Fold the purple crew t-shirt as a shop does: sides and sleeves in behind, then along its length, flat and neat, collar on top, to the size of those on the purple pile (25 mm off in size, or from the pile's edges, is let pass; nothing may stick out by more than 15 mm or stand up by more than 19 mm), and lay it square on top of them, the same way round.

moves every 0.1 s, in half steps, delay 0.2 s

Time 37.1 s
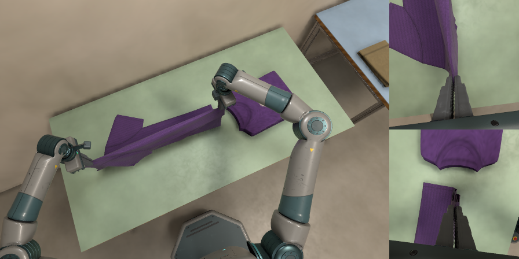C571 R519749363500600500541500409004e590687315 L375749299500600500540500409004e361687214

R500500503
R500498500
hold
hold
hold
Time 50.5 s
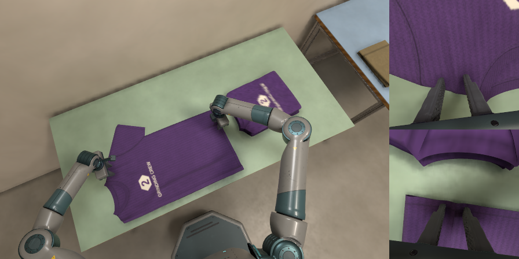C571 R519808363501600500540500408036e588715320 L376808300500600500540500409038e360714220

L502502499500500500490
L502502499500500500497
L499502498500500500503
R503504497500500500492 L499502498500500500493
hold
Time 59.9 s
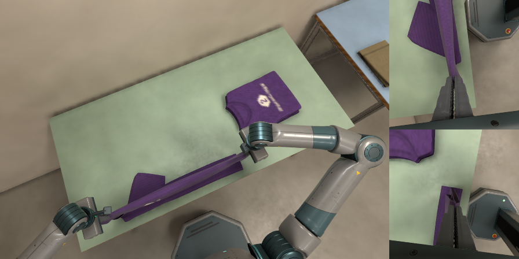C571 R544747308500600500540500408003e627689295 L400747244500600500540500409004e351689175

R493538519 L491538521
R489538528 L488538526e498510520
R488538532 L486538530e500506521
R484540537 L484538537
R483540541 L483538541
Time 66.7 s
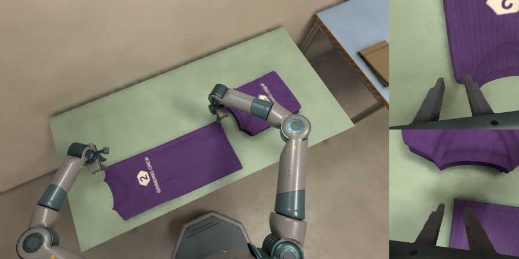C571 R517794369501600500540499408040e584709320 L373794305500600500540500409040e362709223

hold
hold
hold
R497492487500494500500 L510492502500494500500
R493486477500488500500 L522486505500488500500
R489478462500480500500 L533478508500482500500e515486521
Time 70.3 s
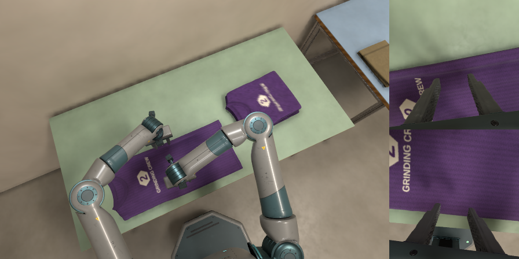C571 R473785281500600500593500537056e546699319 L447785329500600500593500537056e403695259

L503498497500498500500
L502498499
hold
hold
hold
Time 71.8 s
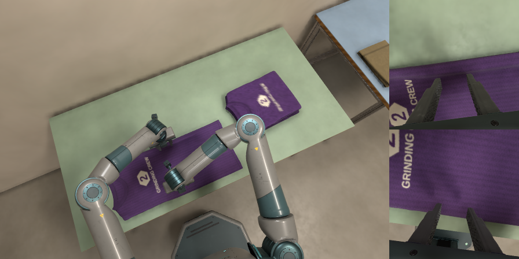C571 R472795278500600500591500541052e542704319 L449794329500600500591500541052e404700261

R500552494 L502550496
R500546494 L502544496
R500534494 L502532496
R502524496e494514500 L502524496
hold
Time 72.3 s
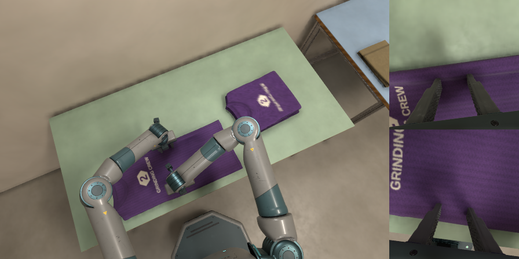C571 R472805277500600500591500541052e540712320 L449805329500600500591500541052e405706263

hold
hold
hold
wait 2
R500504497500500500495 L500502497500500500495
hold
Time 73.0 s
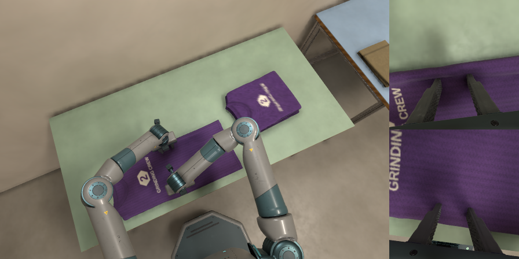C571 R472807277500600500591500541052e539713320 L450807329500600500591500541052e405708263

hold
hold
R502504499499500498492 L499502498498500501492
hold
hold
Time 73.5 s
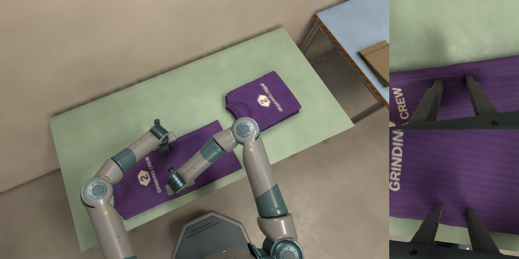C571 R472807277500600500591500541047e539713320 L450807329500600501591499541047e405708263

hold
R502504499500500500497 L500502497500500500497
R502504499500500500495 L500502497500500500496
hold
hold
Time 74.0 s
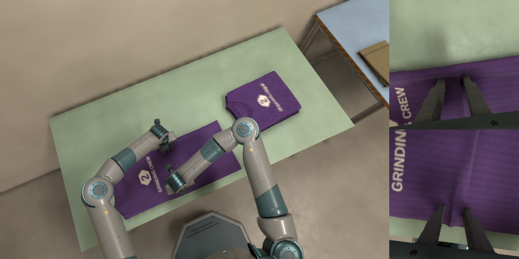C571 R472807277500600500591500541037e539713320 L450807329500600500591500541037e405708263

R502504499502500499496 L500502497500500500495
hold
hold
hold
R502504499500500500492 L499502498500500500492
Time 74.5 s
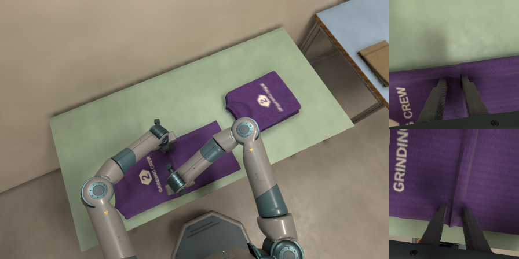C571 R472807277500600500591500541032e539713320 L450807329500600500591500541031e405708263

hold
R502504499500500500495 L499502498500500500496
hold
R500504497500500500493 L500502497500500500493
hold
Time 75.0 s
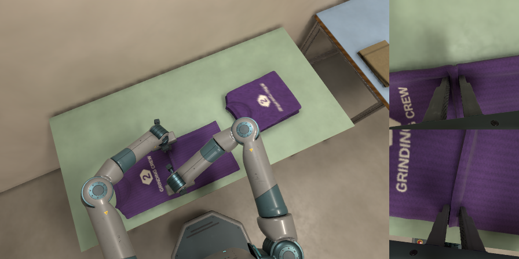C571 R472807277500600500591500540020e539713320 L450807329500600501591500541021e405708263

R500506497499500498494 L500502497498500501494
hold
R502504499499500498496 L497502497498500501496
hold
R502504499500500500500 L497502497500500500495
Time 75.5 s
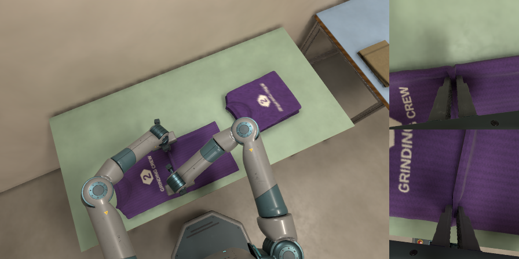C571 R472807277500600500591500540011e539713320 L450807329500600500591500541011e405708263

L500502497500500500495
L500502497
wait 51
R500498497 L497496497
R499488496 L495488497
R495480494 L492478494
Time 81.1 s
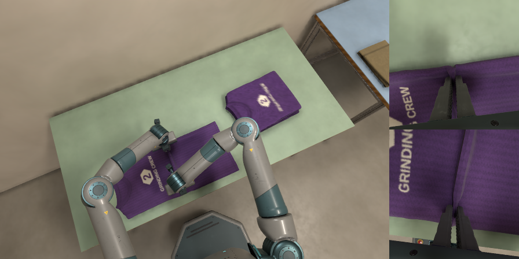C571 R472807277500600500591500541009e539713320 L450807329500600500591500541008e405708263

R492470494 L490468495
R489462491 L489462493
R488458492 L488458492
R485454492 L485454492
R484452490 L482450489
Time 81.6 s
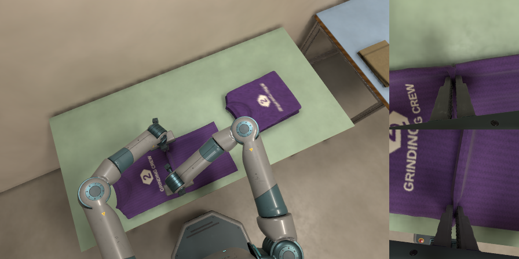C571 R470803276500600500591500541008e539710319 L448803328500600500591500541008e403705262

R481450490 L480448488
R478446487 L477446488e486466483
R473444484 L473444486e483464480
R469442482 L467442483e479466478
R463440481 L463440481
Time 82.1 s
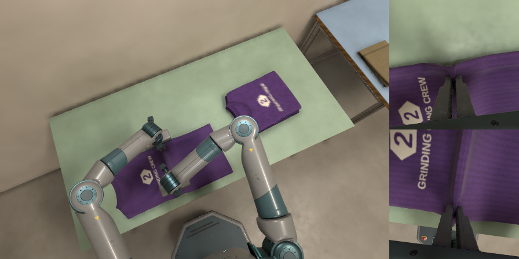C571 R467794275500600500591500540008e536705318 L444793326500600500591500541008e400699259

R460440481 L459438480500500503500
R455438478498500501500 L455436478
R454436476e465464480 L451436476
R450436475498500504500e462464477 L447434474497500503500
R444434471 L444434471
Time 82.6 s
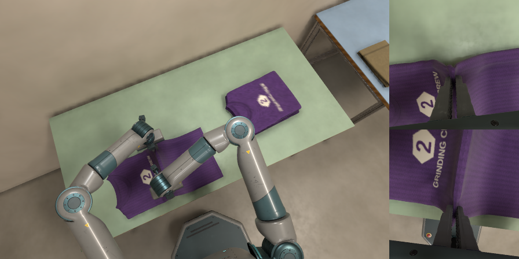C571 R459782272500600500591500541008e530698315 L437782323499600500591501541008e395692254

R441434471498500504500 L441432471498500504500
R440432470498500504500 L438432471498500504500
R440432470498500504500 L437430469498500504500
R437430469498500504500 L437430469498500504500
R437430469498500504500 L437428469498500504500
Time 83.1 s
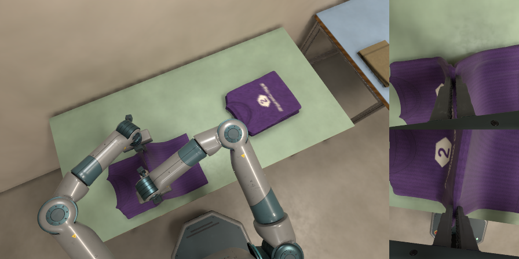C571 R449771267498600499591502541008e523691310 L427771319498600500591502541008e388685246

R437428469500500506500 L437428469497500505500
R439428468500500506500 L437428469497500505500
R440428470498500507500 L437428469497500505500
R440428470498498507500 L437428467498498507500
R442430468498498507500 L437428467498498507500
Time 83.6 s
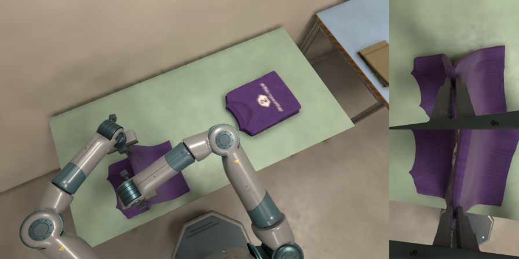C571 R436756261495600498591505541008e514685304 L413756312495600498591505540008e382679237

R443430467497496508500e463472463 L438430464497496508500e490468464
R445432466497496508500 L438430464497496508500
R446434467497496508500 L439432463497496508500
R449434468497496508500 L440432464497494508500
R450436469497494508500 L440434464495494510500
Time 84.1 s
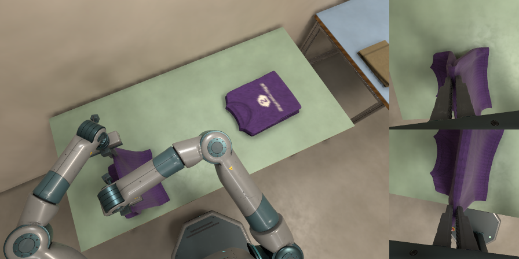C571 R425745256492600496590509542008e506679297 L401744307491600496590509542008e379672229

R453438469497494508500 L442436463495494510500
R456440470497494508500 L445438463495494510500
R458442470497494508500 L448440463495494507500
R463444469497492508500 L449442462495492507500
R467446470497490508500 L451446461495490507500
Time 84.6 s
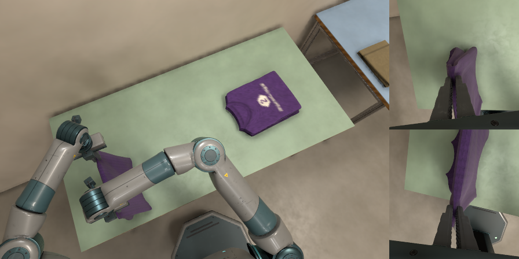C571 R414731249487599493588515545008e500675290 L388731299486599493588516545008e377668222

R473448471495488507500 L452448459497488508500
R478452471495486507500 L457450458497486508500
R484454472497486505500 L458454457495484507500e498482473
R488458474497484505500 L461458457497484505500e499482474
R491460474497484505500 L464462457497484505500
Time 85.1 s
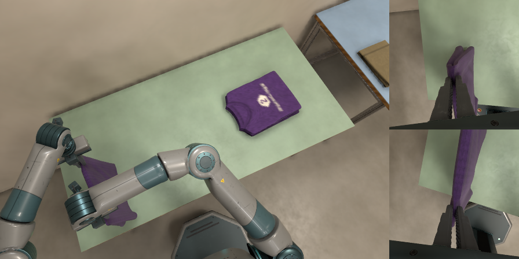C571 R408723244483598490584520550008e496672284 L379722293483598490584520550008e375664216

R492464478497484505500 L468462459497484505500
R495468478497486505500 L470466462497486505500
R494472481498488504500 L475468464497486505500
R496474483498488504500 L478474468498488504500
R497478484498490504500 L482478473497490503500
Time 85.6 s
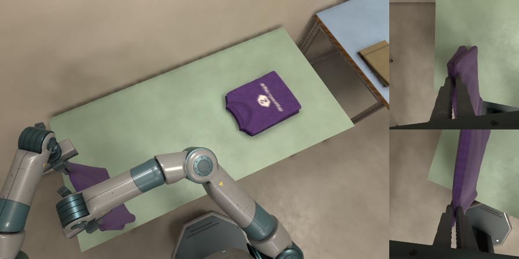C571 R405715240481597486578524558008e494671281 L372715285481597486578523558007e375661210

R501484489 L489484481
R503490495498496501500 L497490490498496501500
hold
L503496497
hold
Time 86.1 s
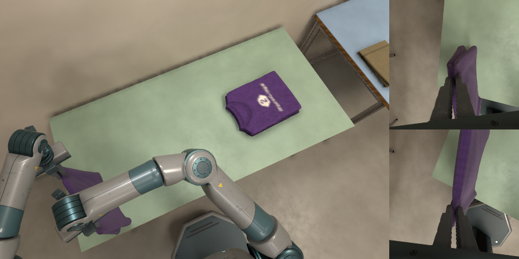C571 R404712237480597483574526562008e493671280 L368711280481597484574525562007e374660208

hold
hold
hold
L504496499
R506498498
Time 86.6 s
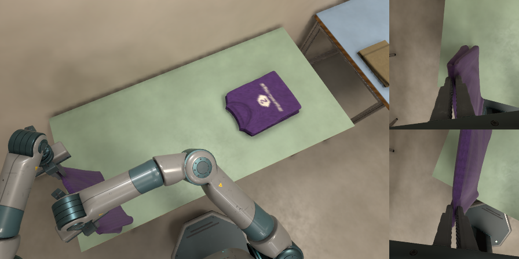C571 R404712237481597483574526562008e493671280 L368711280480597483574526562007e374660207

hold
hold
hold
hold
hold
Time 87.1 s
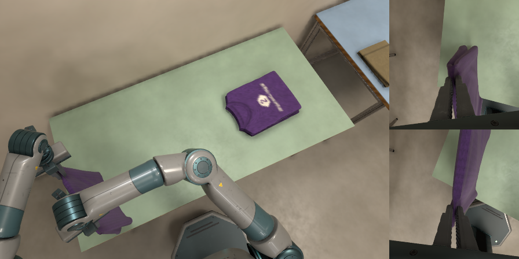C571 R405712237480597483574526562008e493671280 L368711280480597483574526562007e374660208

hold
hold
hold
hold
hold
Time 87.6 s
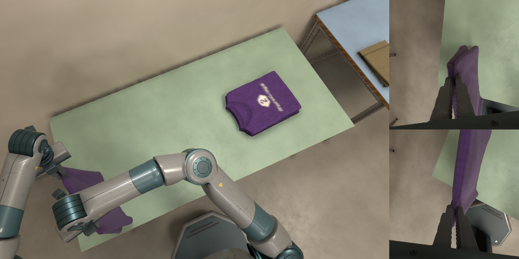C571 R405712237480597483574526562008e493671280 L368711280480597483574526562007e374660208

hold
B500498500
B502493498
B504485497
B506478495
B508470494
B511463492
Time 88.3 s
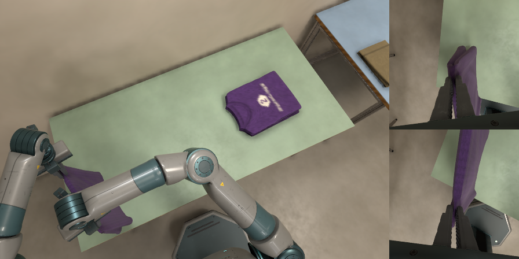C571 R407712239481597483574525562008e496671282 L370711282481597484574525562007e377659210

L504496499 B512457491
B513451489
B515446488
B516441487
B517437486
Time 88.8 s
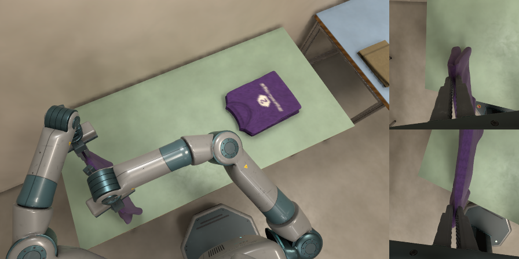C571 R425712255480597484576526560008e516671295 L390711300480597484576526560007e394659227

B518433485
B519430484
B519428484
B519427484
B519427484
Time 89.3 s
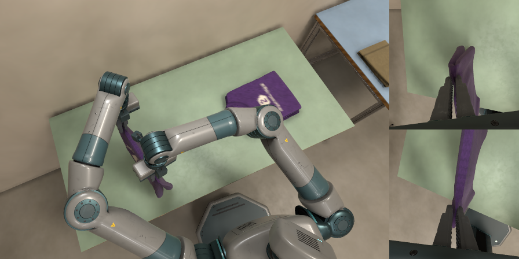C571 R453712278479597485578526556008e549671316 L420711324479597485579526556007e424659254

B519428484
B519430485
B519432485
B518434485
B517438486
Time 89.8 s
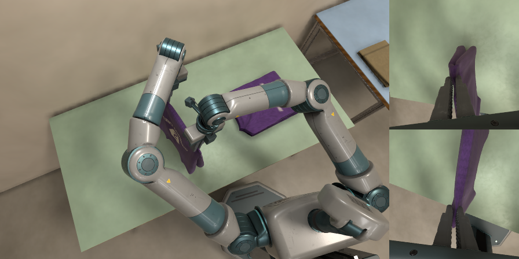C571 R494712308478597486582526551008e587671337 L464711355478597486582526551007e459659282

B515442487
B514448489
B513453490
B511460491
B509466492
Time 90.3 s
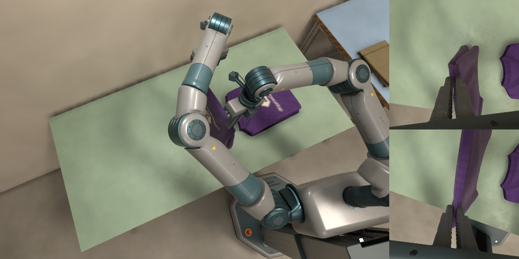C571 R524712327478597487584526548008e621671353 L496711376478597487584526548007e490660305

B507473494
B506480496
B504488497
hold
hold
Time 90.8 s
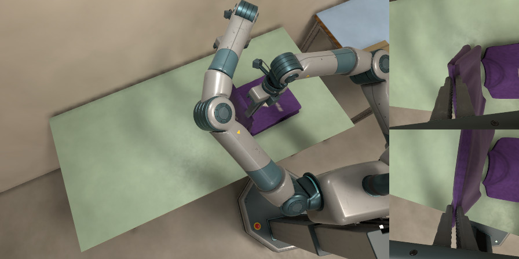C571 R543712338477597488585526545008e639671361 L516711388477597488585526545007e507660316

hold
hold
hold
hold
L503498497
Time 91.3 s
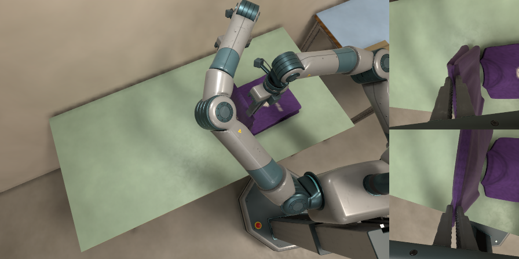C571 R544712339477597488586526545008e640671362 L518711389478597488586525545007e508660317

hold
hold
R502498496
hold
L504496499
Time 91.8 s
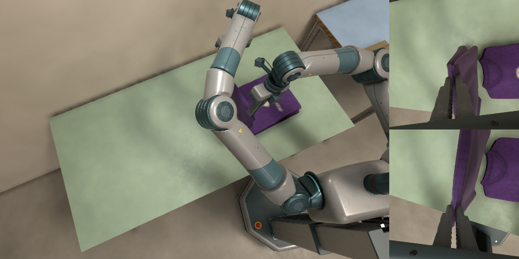C571 R544712340477597488586526545008e640671362 L518711390477597488586526545007e508660317

hold
hold
hold
hold
hold
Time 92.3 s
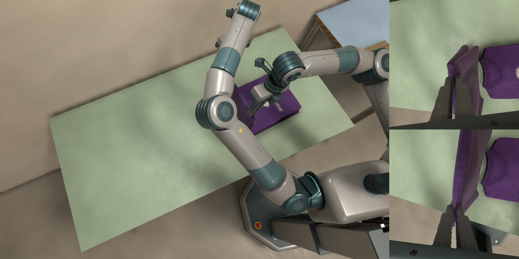C571 R544712340477597488586526545008e640671362 L518711390477597488586526545007e508660317

hold
hold
hold
hold
hold
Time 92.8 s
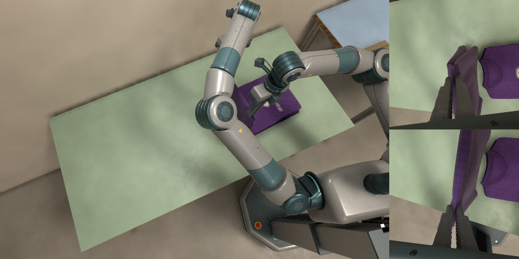C571 R544712340477597488586526545008e640671362 L518711390477597488586526545007e508660317

hold
hold
hold
hold
hold
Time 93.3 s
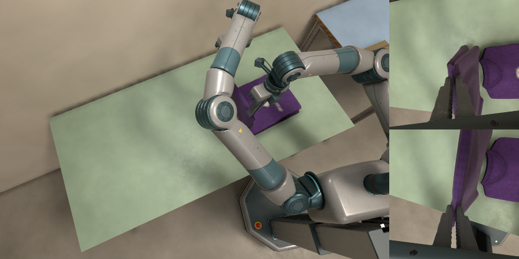C571 R544712340477597488586526545008e640671362 L518711390477597488586526545007e508660317

hold
hold
hold
hold
hold
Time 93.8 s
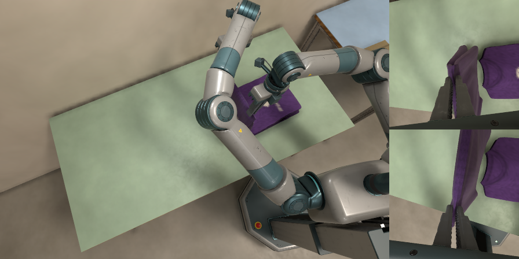C571 R544712340477597488586526545008e640671362 L518711390477597488586526545007e508660317

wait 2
R510504499 L510504499
R517512501 L516510500
R525518505500498500500 L523518502
R531522505 L527522504500498500500
R532524507 L529524507
R535528507 L532526507
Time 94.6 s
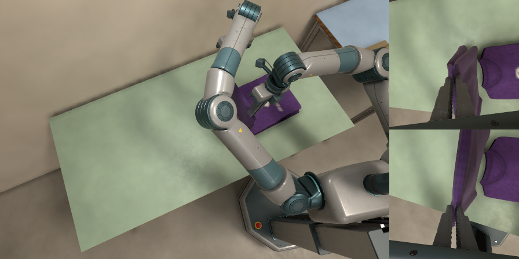C571 R545713340477597488586526545008e642671363 L519712390477597488586526545007e509660318

R536530509 L535528510
R539532512 L538532510
R541532515 L540534513
R543534516500498500500 L543534516
R545536519 L545536519
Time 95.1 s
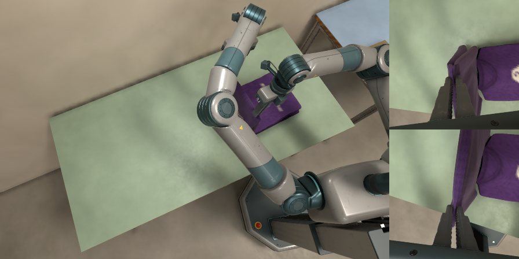C571 R552719342477597488585526546008e648674369 L525718392477597488585526546007e510661321

R548538519 L548538519
R552540524 L551538522
R555542524 L554540523
R556542526 L556542526500498500500
R557544527 L557542527
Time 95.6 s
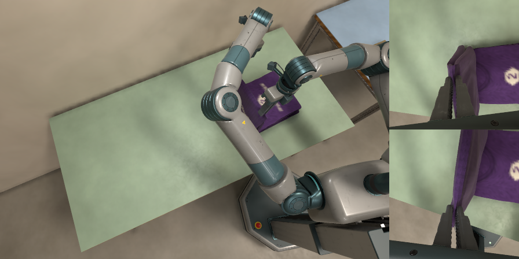C571 R560727346477597488585526546008e656679375 L533726396477597488585526546007e513663326

R559544529 L559544529e540516544
R560546530 L560544530
R563546531e563532528 L561546532
R564546532 L561546532
R564548532 L563546533
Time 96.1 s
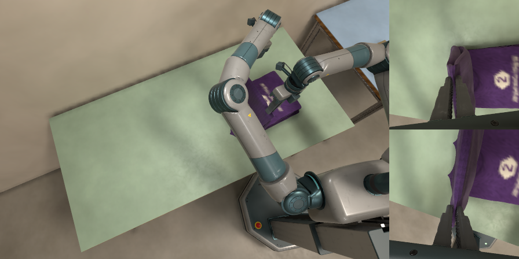C571 R571735352477597488585526546008e667685381 L544735401478597487585526547007e520666334

R564548535 L563548533
R565550534 L564550535
R565550534 L565550534
R564552532 L565550534
R564552532 L564550532
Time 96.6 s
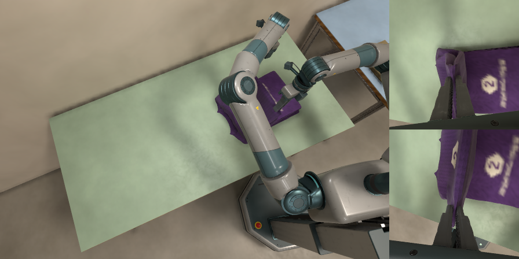C571 R582745359477597487585526546008e679692386 L555744408478597487585526547007e528671343

R563552531 L564552532
R563552531 L563554531
R561552532e567540508 L562552529
R562554529e568538505 L560552530
R559552529500500500500 L559550529
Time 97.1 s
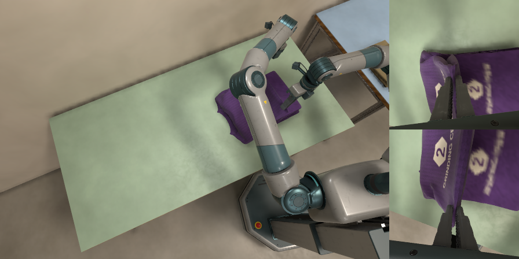C571 R593754365477597487585526546008e692700389 L566753414478597487585526547007e538677352

R557552527 L559552529501500502500
R557550527498500501500 L555550527
R555550527 L555550527500502503500
R553548526498500501500 L553548526
R550546525 L552546524500500503500
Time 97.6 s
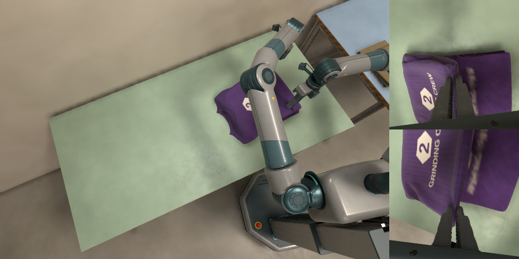C571 R606766371477596487585527546008e705707390 L579765421477596487584526547007e549684359

R549544524500500503500 L549544524
R548544522 L546542524501500502500
R544542521 L544540521
R544540521498500501500 L541540520500502503500
R540538519 L540538519
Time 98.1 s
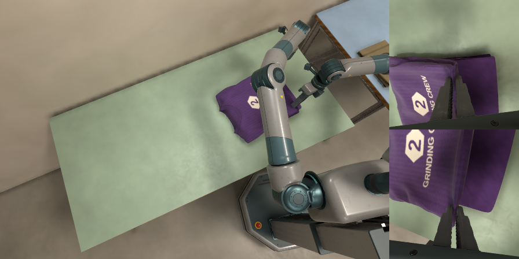C571 R615775377475596486584528546008e716715389 L588774426476596486584528547007e560693364

R538536517498500501500 L538536517500500503500
R536532517 L534532515
R531530515e533522490 L533530514
R529528515e529514491 L529526512501500502500
R526526512501500502500 L526524512
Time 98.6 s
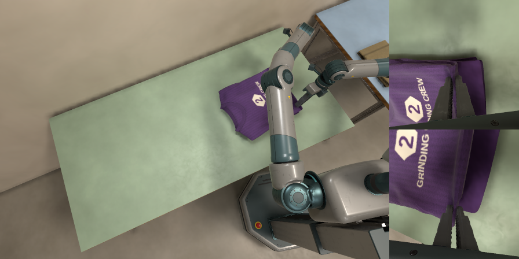C571 R623783381474595485584530546008e725721387 L596782430474596486584529546007e571701367

R525524510 L523522509
R521520509498500501500 L521520509498500501500
R514514504
R507506502 L507506502
hold
